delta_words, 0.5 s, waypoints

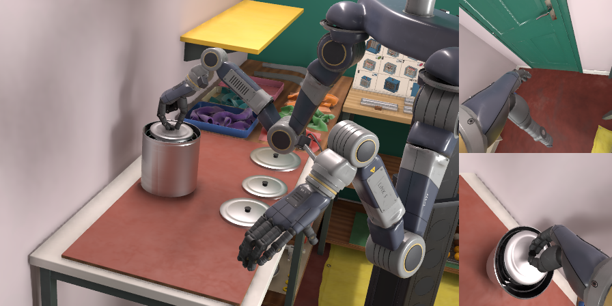R -107 696 1667, 2 100 1, -100 2 0, 11, tips 15 33 124, 24 60 125, 6 59 126, -10 42 56, -22 41 51. L 147 609 906, 0 100 0, 86 0 50, 96, tips 15 29 113, 21 -123 113, 4 -123 114, -13 -124 111, -29 -119 91. Base. Camera 910, 4 42 91, 100 -9 0

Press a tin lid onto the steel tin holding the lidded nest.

R left 3 down 20 away 5 tipaway 0 close 11t501510497i499495498m500494497r500500500l500500500 L right 0t499500500i500500500m500500500r500500500l500499499 B500500500
